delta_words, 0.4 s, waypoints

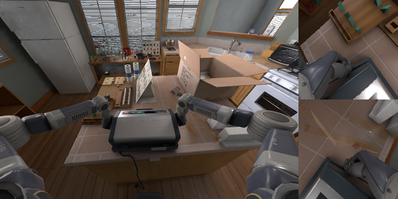R 167 592 429, -58 81 6, 82 57 6, 0, tips 34 65 102, 21 42 63, 6 40 64, -10 37 59, -22 38 55. L -229 591 409, 57 82 12, 82 -57 2, 0, tips 34 -65 101, 21 -42 63, 6 -40 64, -10 -38 59, -22 -38 54. Base. Head 0 41. Camera 1561, 0 66 75, 100 0 0

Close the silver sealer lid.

R left 17 down 10 ccw 2 tipright 2t500489506i500500501m500500500r500500500l500499500 L right 15 down 10 away 2 cw 2 tipleft 2t499510505i500500500m500500500r500500499l500501500 B500500500 E500500
